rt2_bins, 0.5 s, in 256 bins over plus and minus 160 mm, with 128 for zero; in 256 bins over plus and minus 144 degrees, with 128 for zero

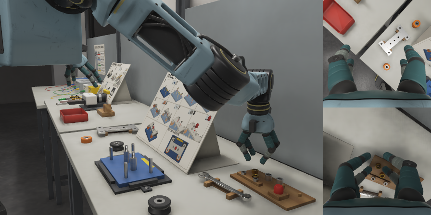R 566 -281 54, 14 3 -99, 18 -98 0, 25, tips 19 -21 131, 19 21 131, -19 20 131, -19 -21 131. L 399 424 230, 43 20 -88, 42 -91 0, 112, tips 19 66 131, 19 -66 131, -19 -66 131, -19 66 131. Base. Camera -180 -676 353, 67 72 -19, 73 -68 0

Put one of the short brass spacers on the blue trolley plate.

0 125 126 118 128 128 128 196 128 128 128 128 128 128 128 128 128 128 128 128 128 128 128 128 128 128 0 128 128 128 128 128 128 128 128 128 128 128 128 128 128 128
